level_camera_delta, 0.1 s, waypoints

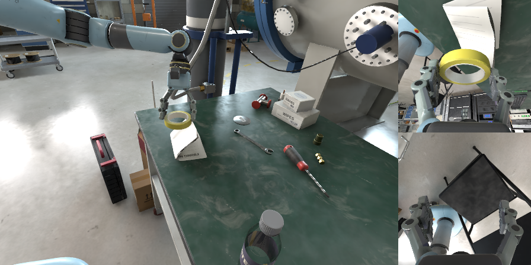R -123 394 -260, 0 100 0, -35 0 -94, 104. L -59 347 563, -4 90 -43, 99 -1 -10, 81. Camera 1222, 2 58 82, 100 -3 0

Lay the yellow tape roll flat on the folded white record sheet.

R500501501 L506517503500500500490
